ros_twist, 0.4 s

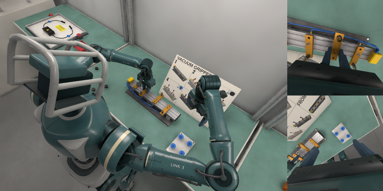R 386 -350 276, 0 0 -100, -55 -83 0, 110. L 473 -7 110, 0 -1 -100, 11 99 -1, 23. Base. Camera -68 -392 923, 48 36 -80, 60 -80 0

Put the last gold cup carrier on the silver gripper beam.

right_twist: {linear: {x: 0.000, y: 0.000, z: 0.000}, angular: {x: 0.00, y: 0.00, z: 0.00}}
right_gripper: {position: 0.110}
left_twist: {linear: {x: -0.001, y: 0.000, z: -0.025}, angular: {x: 0.00, y: 0.00, z: 0.00}}
left_gripper: {position: 0.000}
cmd_vel: {linear: {x: 0.000, y: 0.000}, angular: {z: 0.000}}
